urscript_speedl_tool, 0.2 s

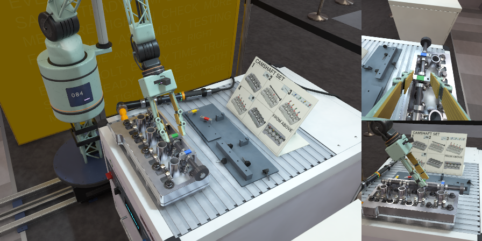R -29 815 931, 30 82 -48, -87 3 -50, 59. Camera 995, 0 63 78, 100 0 0

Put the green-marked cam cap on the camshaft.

speedl(in_tool([-0.006, 0.000, 0.009, 0.00, 0.00, 0.00]), a=5)
rq_move(184)
